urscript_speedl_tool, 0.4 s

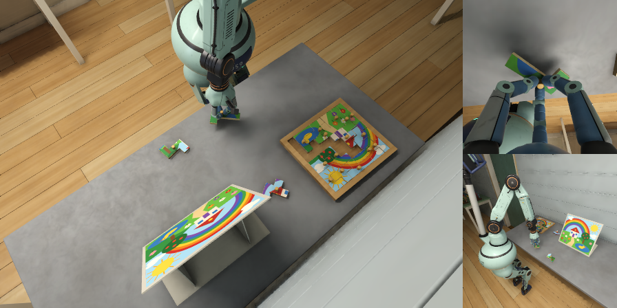R -49 874 572, 0 100 0, -100 0 -3, 8, tips 0 -11 146, 11 6 147, -10 6 147. Base. Camera 932, -2 91 42, 100 2 0

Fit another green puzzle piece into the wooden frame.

speedl(in_tool([0.006, -0.013, -0.056, 0.01, -0.01, -0.44]), a=5)
rq_move(255)
set_thumb([0.000, 0.000, 0.000])
set_index([0.000, 0.000, 0.000])
set_middle([0.000, 0.000, 0.000])
set_base([0.000, 0.000, 0.000])
